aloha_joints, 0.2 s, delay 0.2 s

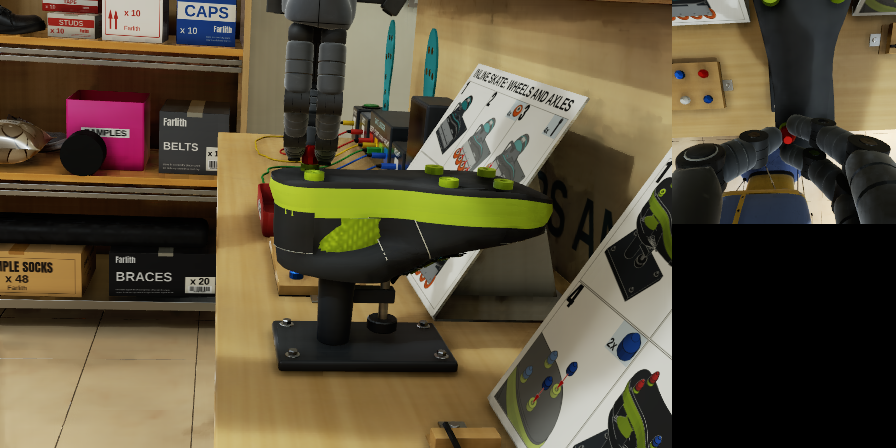R joints 156 29 -122 118 -69 51 -92, 567 -118 214, 0 0 -100, -10 -99 0, 0, tips 0 -13 176, 15 12 177, -15 7 176. Torso joints 327. Base. Camera 473 -968 359, 14 96 -26, 99 -13 7
[2.721, 0.502, -2.125, 2.056, -1.196, 0.897, -1.601, 0.00, 0.000, -0.013, 0.176, 0.015, 0.012, 0.177, -0.015, 0.007, 0.176, 0.327, 0.000, 0.000, 0.000]

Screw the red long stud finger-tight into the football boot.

[2.673, 0.525, -2.060, 2.049, -1.272, 0.877, -0.821, 0.00, 0.000, -0.004, 0.172, 0.015, 0.006, 0.175, -0.015, 0.005, 0.176, 0.327, 0.000, 0.000, 0.000]
